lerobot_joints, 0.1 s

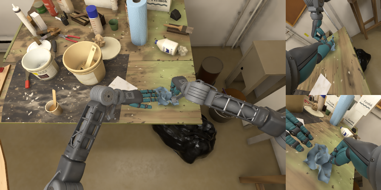R joints 62 8 -74 82 29 -72 62, 589 110 846, 3 10 -99, 98 20 5, 0, tips 16 39 125, 24 48 125, 6 45 125, -10 41 58. L joints 23 54 -21 100 89 -71 -57, 518 290 844, 12 -6 -99, -28 96 -9, 30, tips 56 -104 74, 27 -143 97, 5 -153 102, -18 -145 97. Torso joints 357. Base. Camera 193 232 1587, 46 4 -89, 1 -100 -4
{"right_j1.pos": 62.3, "right_j2.pos": 7.7, "right_j3.pos": -74.1, "right_j4.pos": 82.3, "right_j5.pos": 29.1, "right_j6.pos": -71.6, "right_j7.pos": 62.4, "right_grip.pos": 0, "right_thumb_x.pos": 16.2, "right_thumb_y.pos": 38.9, "right_thumb_z.pos": 125.1, "right_index_x.pos": 24.4, "right_index_y.pos": 47.9, "right_index_z.pos": 125.0, "right_middle_x.pos": 6.0, "right_middle_y.pos": 45.0, "right_middle_z.pos": 124.6, "right_ring_x.pos": -9.9, "right_ring_y.pos": 41.2, "right_ring_z.pos": 57.6, "left_j1.pos": 23.2, "left_j2.pos": 54.3, "left_j3.pos": -21.4, "left_j4.pos": 99.9, "left_j5.pos": 89.5, "left_j6.pos": -71.2, "left_j7.pos": -56.7, "left_grip.pos": 31, "left_thumb_x.pos": 55.6, "left_thumb_y.pos": -103.7, "left_thumb_z.pos": 74.2, "left_index_x.pos": 26.5, "left_index_y.pos": -143.3, "left_index_z.pos": 96.8, "left_middle_x.pos": 4.6, "left_middle_y.pos": -153.3, "left_middle_z.pos": 101.6, "left_ring_x.pos": -17.7, "left_ring_y.pos": -144.8, "left_ring_z.pos": 97.5, "t1.pos": 357.3, "forward.pos": 0.0, "left.pos": 0.0, "turn_left.pos": 0.0}

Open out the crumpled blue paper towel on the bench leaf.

{"right_j1.pos": 62.3, "right_j2.pos": 7.7, "right_j3.pos": -74.2, "right_j4.pos": 82.2, "right_j5.pos": 29.1, "right_j6.pos": -71.6, "right_j7.pos": 62.4, "right_grip.pos": 0, "right_thumb_x.pos": 18.2, "right_thumb_y.pos": 70.0, "right_thumb_z.pos": 110.4, "right_index_x.pos": 18.9, "right_index_y.pos": 34.5, "right_index_z.pos": 118.8, "right_middle_x.pos": 4.2, "right_middle_y.pos": 32.9, "right_middle_z.pos": 116.7, "right_ring_x.pos": -9.9, "right_ring_y.pos": 41.7, "right_ring_z.pos": 56.3, "left_j1.pos": 23.2, "left_j2.pos": 52.6, "left_j3.pos": -22.8, "left_j4.pos": 99.8, "left_j5.pos": 87.6, "left_j6.pos": -70.0, "left_j7.pos": -56.3, "left_grip.pos": 31, "left_thumb_x.pos": 55.7, "left_thumb_y.pos": -103.7, "left_thumb_z.pos": 74.2, "left_index_x.pos": 26.4, "left_index_y.pos": -143.3, "left_index_z.pos": 96.8, "left_middle_x.pos": 4.7, "left_middle_y.pos": -153.3, "left_middle_z.pos": 101.5, "left_ring_x.pos": -17.9, "left_ring_y.pos": -144.9, "left_ring_z.pos": 97.4, "t1.pos": 357.2, "forward.pos": -0.2, "left.pos": 0.0, "turn_left.pos": 0.0}
